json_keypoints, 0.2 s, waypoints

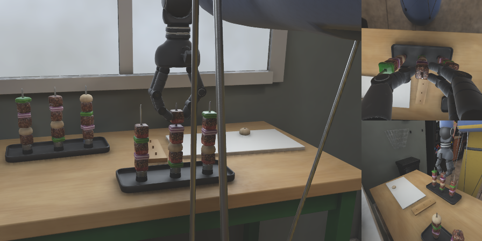R 627 -18 184, -1 0 -100, 11 99 0, 27, tips 0 -25 176, 15 25 178, -15 25 178. Camera -246 346 414, 89 -38 -26, -39 -92 2
{"arm": {"points": [627.5, -18.3, 303.7, 624.1, -41.5, 183.7, 629.3, 5.1, 183.7], "thumb": [0.0, -24.7, 176.4], "index": [15.2, 24.9, 177.8], "middle": [-15.2, 24.5, 178.4]}}

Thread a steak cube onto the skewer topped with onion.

{"arm": {"points": [627.0, -18.5, 293.7, 624.0, -42.3, 173.6, 629.5, 5.8, 173.7], "thumb": [0.0, -26.2, 176.4], "index": [15.2, 26.5, 177.8], "middle": [-15.2, 26.1, 178.4]}}
